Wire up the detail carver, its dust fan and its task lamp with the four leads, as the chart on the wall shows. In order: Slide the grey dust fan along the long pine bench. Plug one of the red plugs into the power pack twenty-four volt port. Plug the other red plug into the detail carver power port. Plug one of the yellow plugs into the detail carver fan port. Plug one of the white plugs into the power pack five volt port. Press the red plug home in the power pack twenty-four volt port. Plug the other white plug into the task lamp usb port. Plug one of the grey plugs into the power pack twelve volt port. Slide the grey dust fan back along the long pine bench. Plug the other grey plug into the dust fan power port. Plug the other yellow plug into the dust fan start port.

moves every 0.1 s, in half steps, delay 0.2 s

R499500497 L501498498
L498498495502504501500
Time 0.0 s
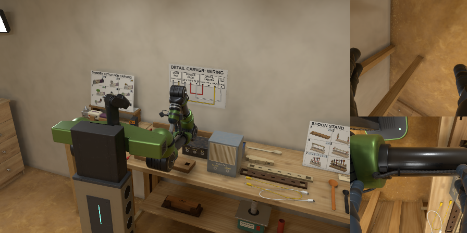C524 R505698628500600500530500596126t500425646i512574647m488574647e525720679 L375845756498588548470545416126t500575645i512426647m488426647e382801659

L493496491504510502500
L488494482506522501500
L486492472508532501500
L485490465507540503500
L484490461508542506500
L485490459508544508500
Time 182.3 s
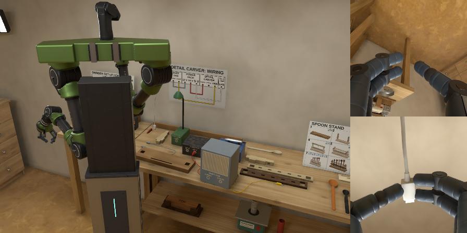C524 R469602732545508589411500545012t500485628i512514630m488514630e441681671 L310732673495595530401499485015t500517645i512484646m488484646e388703597

B482507500
hold
hold
hold
hold
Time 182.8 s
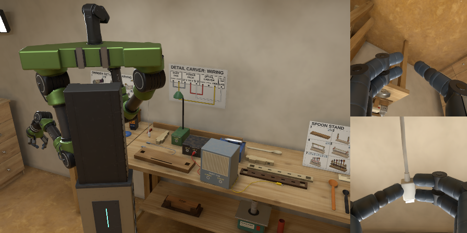C524 R464601720545507589411500545012t500485628i512514630m488514630e439681662 L306732662496595531401500485015t500517645i512484646m488484646e384703587

hold
hold
hold
hold
hold
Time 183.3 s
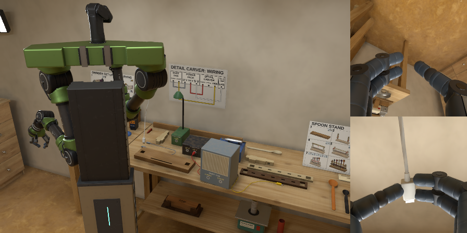C524 R464601720545507589411500545012t500485628i512514630m488514630e438681662 L306732662495595531401500485015t500517645i512484646m488484646e384703588

hold
hold
hold
hold
hold
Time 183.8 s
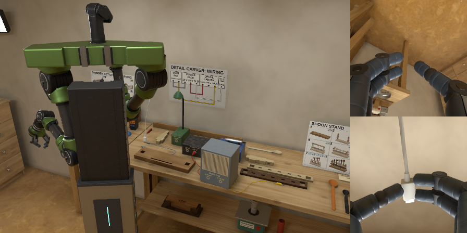C524 R465602723545508589411500545012t500485628i512514630m488514630e438681662 L307733664495595530401500485015t500517645i512484646m488484646e384703588

R503502497 L501502498
R504514502e502514501 L502512501e497514501
R504532502e501530503 L502530501e497532501
R503548499e500548500 L502548501e500548500
R502562496e504562495 L503562499e501554498
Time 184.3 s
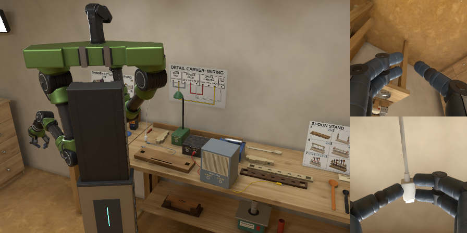C524 R465604722545508589411500545012t500485628i512514630m488514630e439682662 L306734664495595531401500485015t500517645i512484646m488484646e384704588

R502564496e505564493 L502564496e501556498
R502562496e504562495 L502562496e501556498
R503556497e502558501 L502556496e500556500
R503556497e502556501 L503556499e499556502
R503556497e500556500 L503554499e499556502
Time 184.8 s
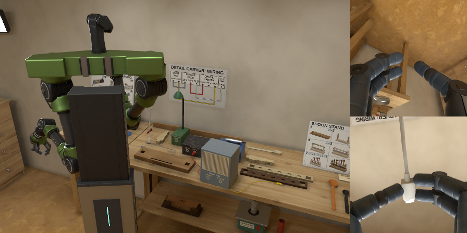C524 R465616722545508589411500545012t500485628i512514630m488514630e439695661 L306747664495595531401500485015t500517645i512484646m488484646e384715588

R503554497e499554502 L501552498e497556501
R502544496e495548507 L501544498e497558503
R502528496e493534510 L501528498e496546505
hold
hold
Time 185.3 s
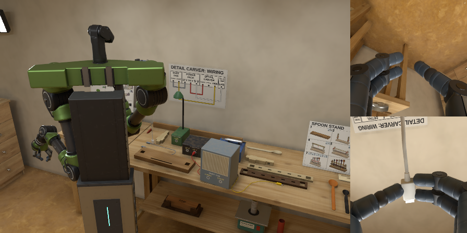C524 R465626722545508589411500545012t500485628i512514630m488514630e439705662 L306757664495595531401500485015t500517645i512484646m488484646e384727588

hold
hold
hold
hold
hold
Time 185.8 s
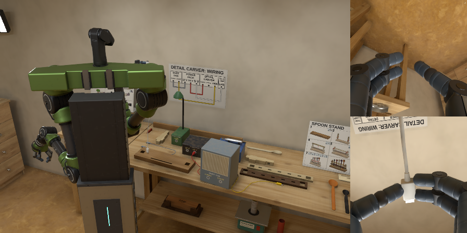C524 R465627722545508589411500545012t500485628i512514630m488514630e438705663 L306757664495595531401500485015t500517645i512484646m488484646e384728588

hold
hold
hold
hold
hold
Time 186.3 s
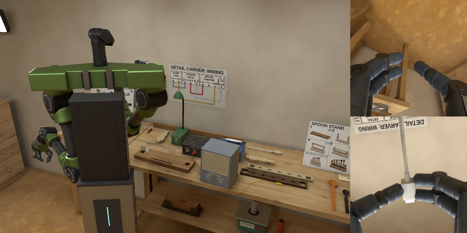C524 R465627722545508589411500545012t500485628i512514630m488514630e438706662 L306757664495595531401500485015t500517645i512484646m488484646e384728588

hold
hold
hold
hold
hold
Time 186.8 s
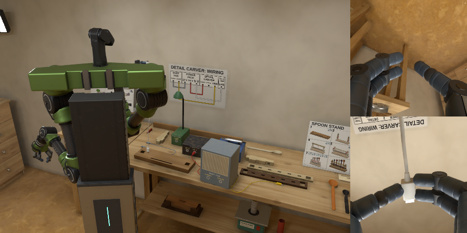C524 R465627722545508589411500545012t500485628i512514630m488514630e438706662 L306757664495595531401500485015t500517645i512484646m488484646e384728588

hold
hold
hold
hold
hold
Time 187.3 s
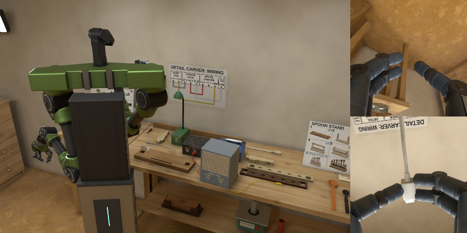C524 R465627722545508589411500545012t500485628i512514630m488514630e438706662 L306757664495595531401500485015t500517645i512484646m488484646e384728588

hold
hold
hold
hold
hold
